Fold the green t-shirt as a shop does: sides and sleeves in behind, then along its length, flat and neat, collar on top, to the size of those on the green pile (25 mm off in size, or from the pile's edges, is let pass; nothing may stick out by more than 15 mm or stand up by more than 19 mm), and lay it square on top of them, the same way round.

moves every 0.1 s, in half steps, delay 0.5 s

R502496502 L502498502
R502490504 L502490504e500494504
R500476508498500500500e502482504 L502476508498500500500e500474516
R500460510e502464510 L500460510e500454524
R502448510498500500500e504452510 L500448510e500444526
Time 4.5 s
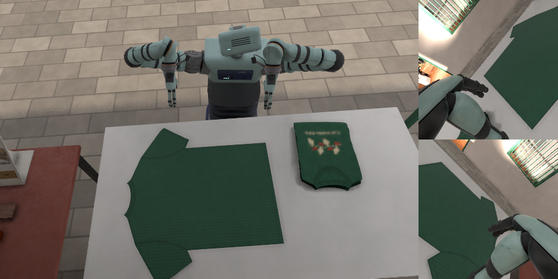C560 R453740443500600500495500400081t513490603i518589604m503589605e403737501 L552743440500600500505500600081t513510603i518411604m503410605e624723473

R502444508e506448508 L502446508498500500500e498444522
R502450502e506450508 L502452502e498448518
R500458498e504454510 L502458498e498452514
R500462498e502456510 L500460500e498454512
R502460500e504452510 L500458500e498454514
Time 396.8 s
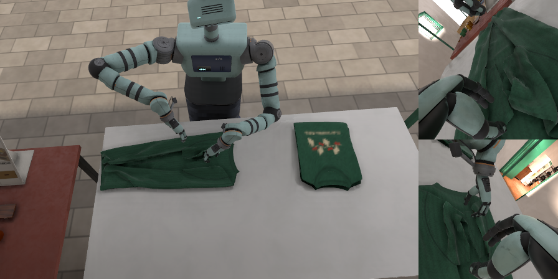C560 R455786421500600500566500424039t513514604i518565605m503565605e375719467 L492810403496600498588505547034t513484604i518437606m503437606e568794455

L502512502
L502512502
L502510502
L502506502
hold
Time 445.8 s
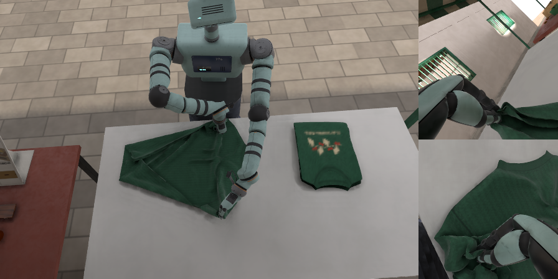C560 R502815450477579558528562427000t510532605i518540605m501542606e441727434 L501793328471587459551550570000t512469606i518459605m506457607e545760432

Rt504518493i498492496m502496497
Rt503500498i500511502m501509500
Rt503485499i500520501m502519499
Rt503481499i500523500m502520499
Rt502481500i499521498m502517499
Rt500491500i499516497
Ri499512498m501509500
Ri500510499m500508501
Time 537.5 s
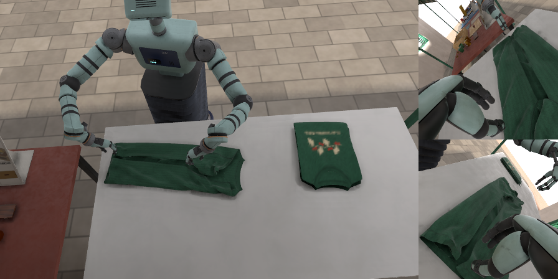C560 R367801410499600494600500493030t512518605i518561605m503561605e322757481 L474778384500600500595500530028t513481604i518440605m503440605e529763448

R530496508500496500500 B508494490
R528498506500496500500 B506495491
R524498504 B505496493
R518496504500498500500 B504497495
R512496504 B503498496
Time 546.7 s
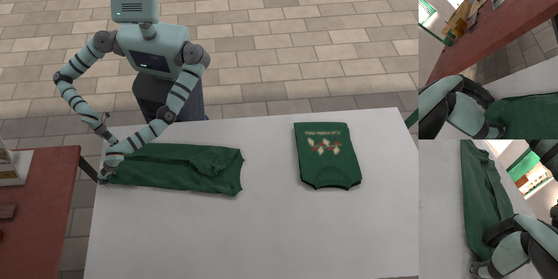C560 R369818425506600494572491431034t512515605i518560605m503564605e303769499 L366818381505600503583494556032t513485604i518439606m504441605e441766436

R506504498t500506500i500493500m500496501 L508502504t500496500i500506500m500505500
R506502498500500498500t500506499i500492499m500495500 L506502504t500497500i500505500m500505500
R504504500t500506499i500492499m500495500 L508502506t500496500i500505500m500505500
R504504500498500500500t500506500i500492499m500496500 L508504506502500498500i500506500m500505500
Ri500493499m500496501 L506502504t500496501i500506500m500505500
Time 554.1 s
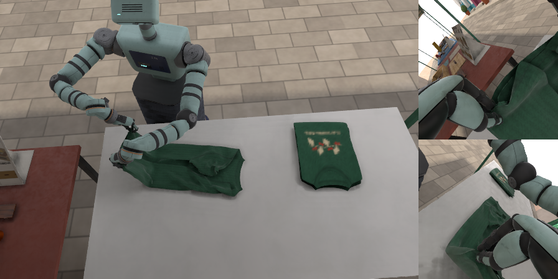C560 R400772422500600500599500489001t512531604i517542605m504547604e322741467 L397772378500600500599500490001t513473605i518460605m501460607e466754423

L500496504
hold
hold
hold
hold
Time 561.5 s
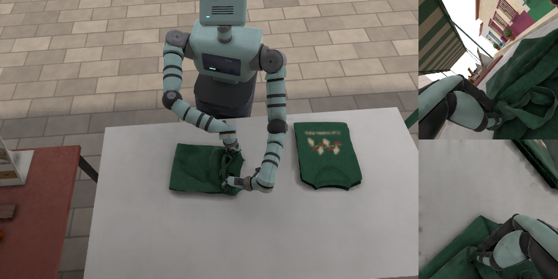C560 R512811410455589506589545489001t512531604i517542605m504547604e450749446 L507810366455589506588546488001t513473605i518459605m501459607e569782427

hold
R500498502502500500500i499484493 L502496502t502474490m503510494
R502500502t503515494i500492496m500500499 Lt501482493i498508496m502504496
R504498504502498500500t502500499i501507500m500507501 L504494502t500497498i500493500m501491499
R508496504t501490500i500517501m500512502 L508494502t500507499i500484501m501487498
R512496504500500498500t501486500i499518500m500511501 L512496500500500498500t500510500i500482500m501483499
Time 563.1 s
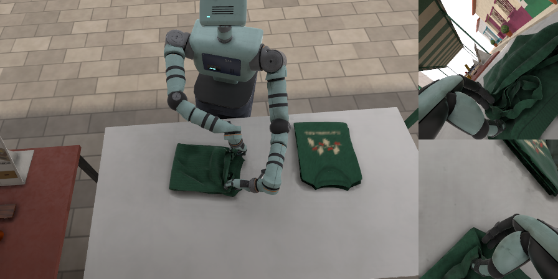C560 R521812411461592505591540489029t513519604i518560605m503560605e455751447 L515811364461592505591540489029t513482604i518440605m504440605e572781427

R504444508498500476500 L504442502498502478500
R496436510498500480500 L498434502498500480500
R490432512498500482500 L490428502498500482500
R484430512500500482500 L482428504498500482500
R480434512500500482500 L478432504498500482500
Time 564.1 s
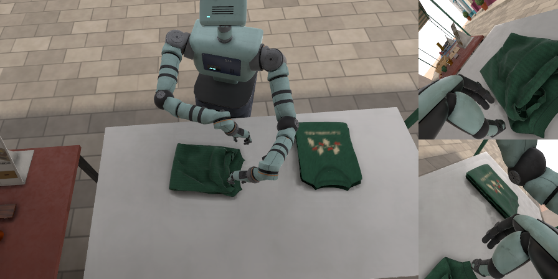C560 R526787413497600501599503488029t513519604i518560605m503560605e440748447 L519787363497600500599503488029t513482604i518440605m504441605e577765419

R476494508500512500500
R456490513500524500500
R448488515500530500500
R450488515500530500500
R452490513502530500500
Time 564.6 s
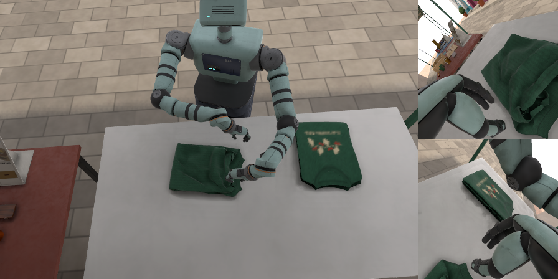C560 R525784414500600500599500488029t513519604i518560605m503560605e437748447 L518783363500600500599500488029t513482604i518440605m504441605e575761417

R452490513502530502500
R454490513500528502500
R454492511500528500500
R454494511500530500500
R456494511500530502500
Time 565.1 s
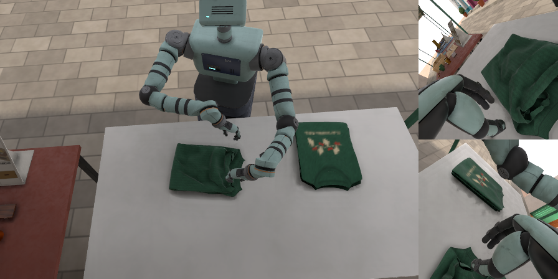C560 R513781416501600500594499465029t513519604i518560605m503560605e425745450 L518783363500600500599500488029t513482604i518440605m504441605e575762417

R458494511502530502500 L500496504
R460496511502530500500
R460496509500530500500
R460498509500528502500
R460498509500528502500
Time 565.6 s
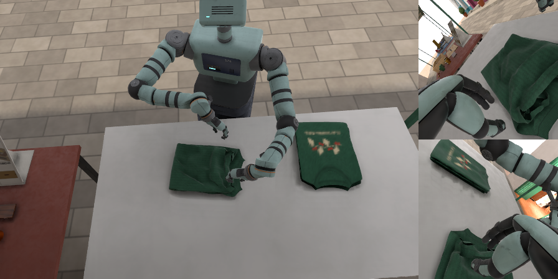C560 R500780419500600500580500440029t513519604i518560605m503560605e413741456 L518783363500600500599500488029t513482604i518440605m504441605e575762417

R462498509500530500500
R464498509500530500500
R464498509500530500500
R466498508500530502500
R466498508500530502500
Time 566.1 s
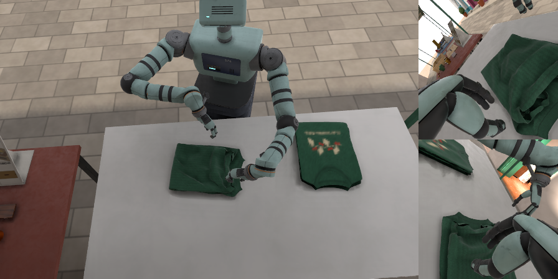C560 R489780421500600500560500420029t513519604i518560605m503560605e405737461 L518783363500600500599500488029t513482604i518440605m504441605e575762417

R466498506500530500500
R468500506500528500500
R470502506500528502500
R472502506500528502500
R482500504500518500500
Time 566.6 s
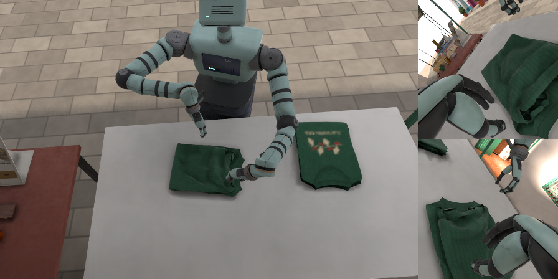C560 R479780423500600500534500406029t513519604i518560605m503560605e400734465 L518783363500600500599500488029t513482604i518440605m504441605e575762417

hold
hold
hold
L486504514t500506500i500494500m500493500
L472512524t500507500i500493500m500492500
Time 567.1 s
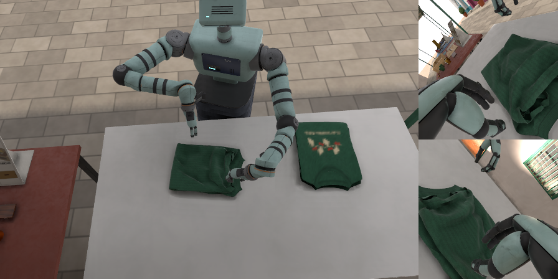C560 R471781424500600500508500400029t513519604i518560605m503560605e397731468 L518783363500600500599500488029t513482604i518440605m504441605e575762417

L466514526
L468514526502498500500t500504500
L468516524
L468518524
L470520524
L472520524
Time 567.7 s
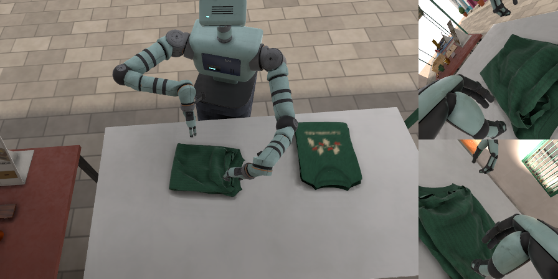C560 R471781424500600500507500400029t513519604i518560605m503560605e397730468 L515785365500600500599500488037t513485604i518436605m504436605e575764418

L472518524500498500500e482524510
L470520524
L468522526
L468522528
L468522528
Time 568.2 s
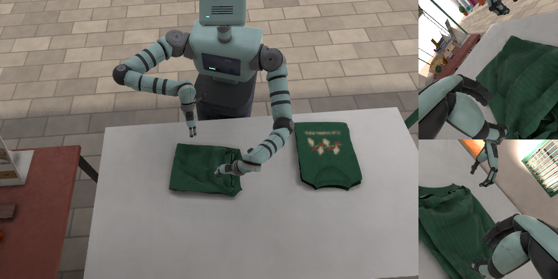C560 R471781424500600500507500400029t513519604i518560605m503560605e397730468 L506791372500600501599500489043t513489604i518433605m504433605e573769420

L468524524
L472526522
L478526520
L488530514
L496532506
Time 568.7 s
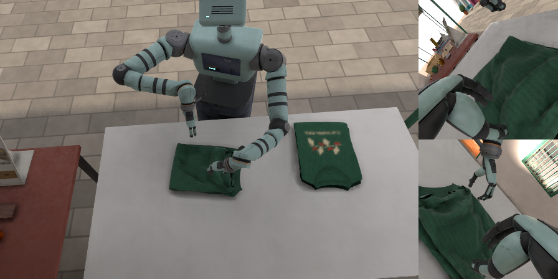C560 R471781424500600500507500400029t513519604i518560605m503560605e397730468 L498797378500600501599500490043t513489604i518433605m504433605e569775423

L498536504
L500538502
L502522502
L502506502
hold
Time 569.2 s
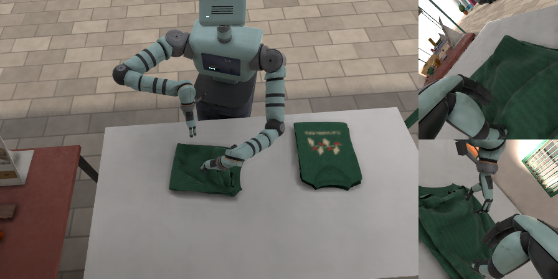C560 R471781424500600500507500400029t513519604i518560605m503560605e397730468 L491805383500600501599500490043t513489604i518433605m504433605e566780426

hold
hold
hold
hold
hold
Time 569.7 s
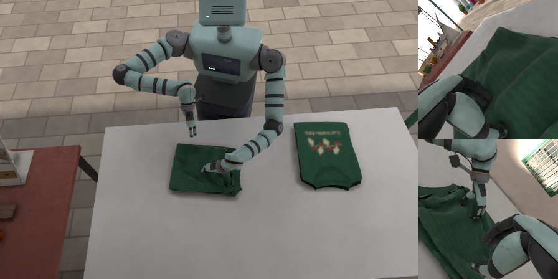C560 R471781424500600500507500400029t513519604i518560605m503560605e397730468 L491813384500600501599500490044t513489604i518433605m504433605e565783428

hold
L502498500
L502502500
L500504502i500500501
L500504502
L500504502
L500504502
L500504502
L502502502
L502502502t499500500
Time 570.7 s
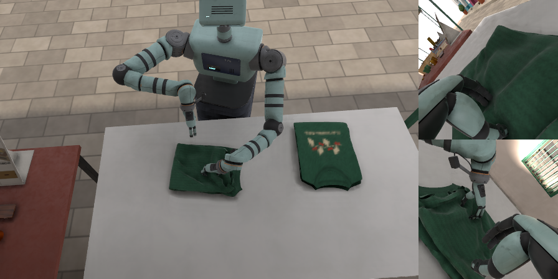C560 R471781424500600500507500400029t513519604i518560605m503560605e397730468 L491814383500600501599500490044t513489604i518432605m504433605e565783428

L500502502i500500499
L500502502
L502502502
L502502502m500499500
L502502502i499500500
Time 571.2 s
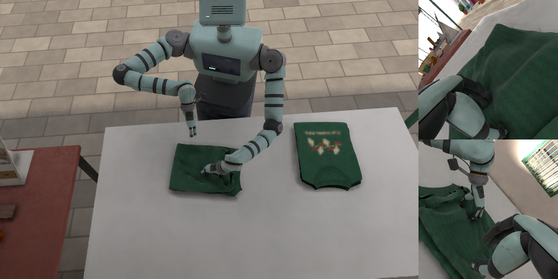C560 R471781424500600500507500400029t513519604i518560605m503560605e397730468 L491816383500600501599500490044t513489604i518432606m504433605e565784429

hold
L502502502m499499501
Lt500501500i500500501
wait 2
L502482502
L502468500i501500500
L500462500498500500500m501500500
L502458502
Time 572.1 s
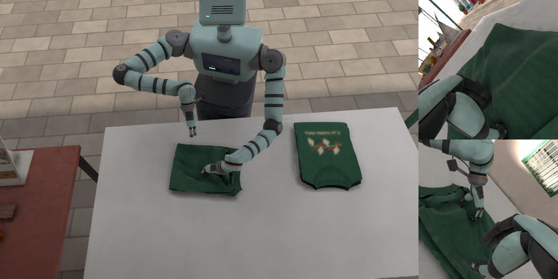C560 R471781424500600500507500400029t513519604i518560605m503560605e397731468 L491816383500600501599500490044t512489604i517432605m503432605e565784429

L502456502
L502458498
L504460494
L504460488
L506462484
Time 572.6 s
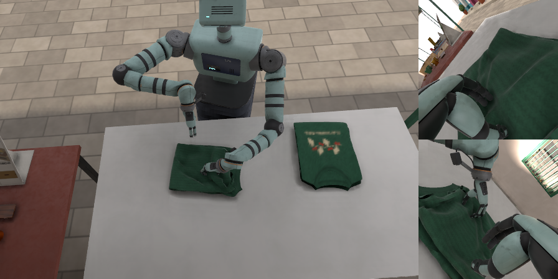C560 R471781424501600500507500400029t513519604i518560605m503560605e397731468 L491810383500600500599500490045t512489604i518432606m503432606e565782427

L508462482
L508464482
L508464482
L510468480
L510468478498498500500
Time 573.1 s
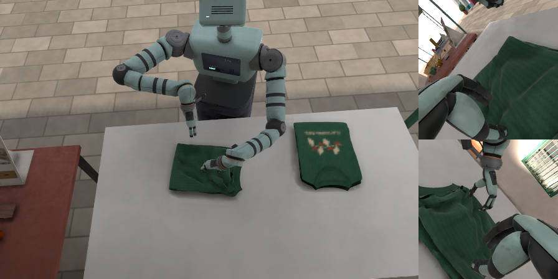C560 R471781424500600500507500400029t513519604i518560605m503560605e397730468 L492799381500600500599500490045t512489604i518432606m504432606e566777424

L512470478498496500500
L514472476500496500500
L514472474
L514474474500498500500
L508484484
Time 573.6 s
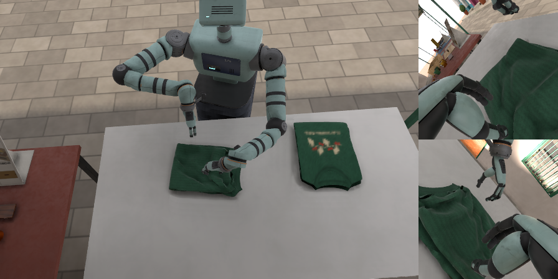C560 R471781424500600500507500400029t513519604i518560605m503560605e397730468 L494791375500600500600500490045t512489604i518432606m504432606e565770420

hold
hold
L502496504
B500500499
B500501492
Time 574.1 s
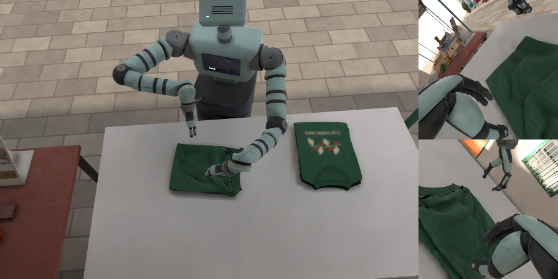C560 R471781424500600500507500400029t513519604i518560605m503560605e397730468 L497784367500600500600500492045t512489604i518432606m504432606e564763417

B499502479
B498502464
B497503450
R498496506500500500500 B497505440
R500496504 B497505433
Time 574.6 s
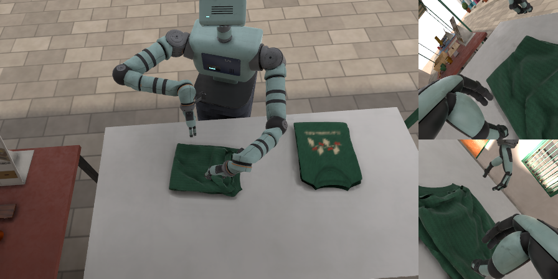C560 R471781424500600500507500400029t513519604i518560605m503560605e397730468 L497784367500600500600500492045t512489604i518432606m504432606e564762417

B497505430
B496505431
B497505436
B497504444
B498503454
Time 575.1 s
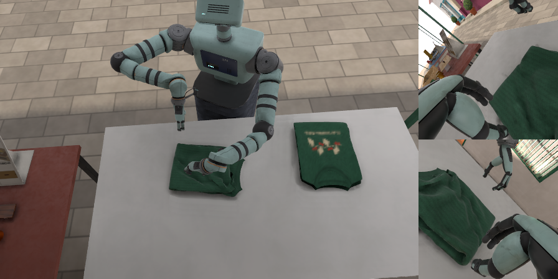C560 R456781434500600500490500401029t513519604i518560605m503560605e392730487 L472784373500600500597500475045t512489604i518432606m504432606e549762411

B499502468
B499501484
hold
hold
hold
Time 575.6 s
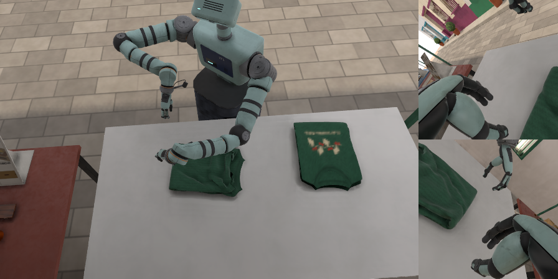C560 R439781451501600500466500406029t513519604i518560605m503560605e390730519 L441784388500600500588500453045t512489604i518432606m504432606e523762406

hold
hold
R506504488500508498500t500496500i500504500m500504500 L504502496500494498500
R510512476500518498500t500492500i500508500m500508500 L508510490498488498500
R512516470502522498500m500507500 L510512486498486498500
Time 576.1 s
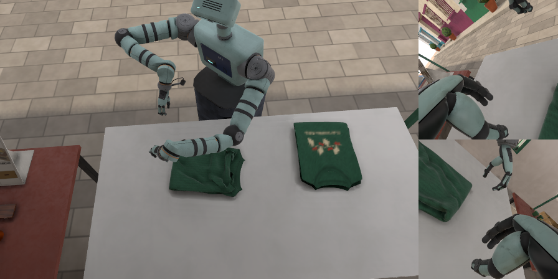C560 R437781454500600500462500407029t513519604i518560605m503560605e390730527 L435784391500600500586500449045t512489604i518432606m504432606e517762406

R512516470502522496500 L510512486498486496500
R512514470500520496500 L510512488498486496500
R510514472500520498500 L508512488498486496500
R510514472500520498500 L508510488498486496500
R510514472500520496500 L510512488498486496500
R510514472502522496500 L510512486500486498500
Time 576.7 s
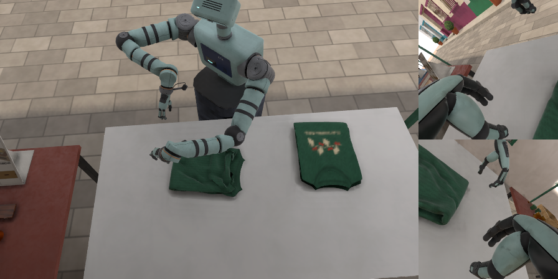C560 R438784450502600501452502412041t513513604i518566605m503566605e393731520 L436786389501600499590498455045t512489604i518432606m504432606e518763406

R512514470502522498500 L508512486500486498500
R512514470500520498500 L508512488498486496500
R510514472500520496500 L508510488498486496500
R508514472500520496500 L508510488498486496500
R510514472500520498500 L508510488498488496500
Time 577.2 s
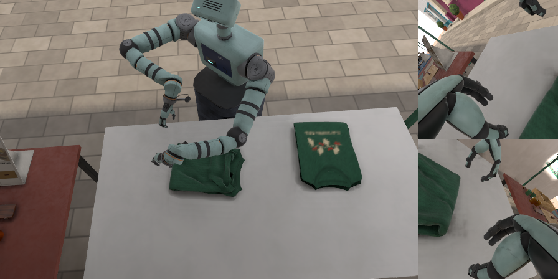C560 R441788441506600501436505423044t513511604i518568605m503568605e398733509 L439791385506600498595494468045t512489604i518432606m504432606e521765406

R510514472500520498500 L508510488498486496500
R510514472500522498500 L508512488498486498500
R510514472500522496500 L508512488498486498500
R510514474500520496500 L508512488498486496500
R508514474500520498500 L508510488498486496500
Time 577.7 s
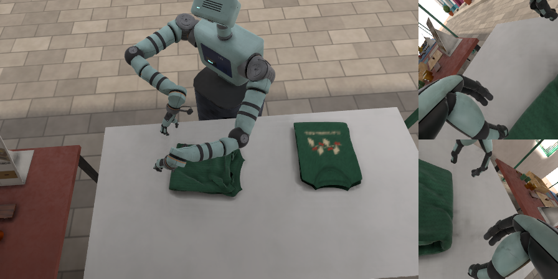C560 R443793432510600502422509438044t513511604i518568605m503568605e406734499 L441795381509600498598491481045t512489604i518432606m504432606e523766405

R508514472500520498500 L508510488498486496500
R510514472500520496500 L508510488498486496500
R510512474500520496500 L508510490498488498500
R506506486500512498500 L504504494498492498500
R502500498
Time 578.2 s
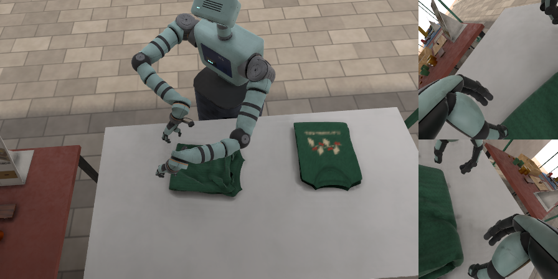C560 R446798424513599501412512455044t513511604i518568605m503568605e414737491 L442799376512599499599488494045t512489604i518432606m504432606e524767405

hold
L500496506
hold
hold
hold
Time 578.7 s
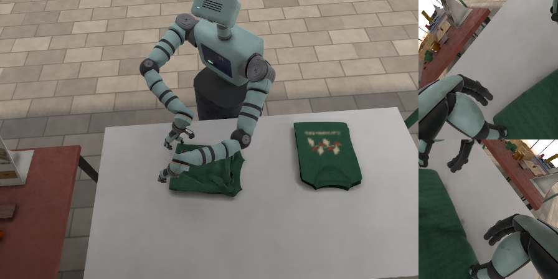C560 R448802416516599500406515471044t513511604i518568605m503568605e423740485 L444802372515599499599485506045t512489604i518432606m504432606e525768405

R498496504 L500496504
L498496506
hold
hold
hold
R500506502 L500506502
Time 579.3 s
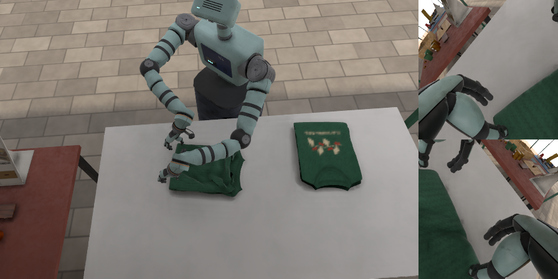C560 R448802416516599499406515470044t513511604i518568605m503568605e423740485 L444802373516599499599484506045t512489604i518432606m504432606e525768405

R498516502 L500514502500500498500
R498520502498500498500 L498518502
R498518502498502496500 L498518502500502498500
R498518502 L500518502
R498518504500500498500 L500518502500500498500
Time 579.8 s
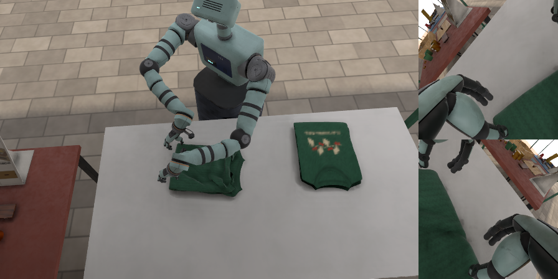C560 R448803416516599499406515470044t513511604i518568605m503568605e423740485 L444803373516599499599484506045t512489604i518432606m504432606e524768405

R498518502500500498500 L500518502
R498518502 L498516500498500498500
R500518502498500498500 L498518500498500496500
R500518502 L498518502
R498518502500500498500 L500516502500500498500
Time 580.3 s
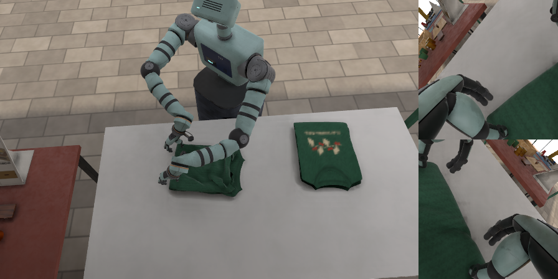C560 R447809416517598498406516471044t513511604i518568605m503568605e423744485 L444809372518598499598483505045t512489604i518432606m504432606e523769406

R498516502500500496500 L500516502
R498510502 L500508502
hold
R500496504 Lt500499500
hold
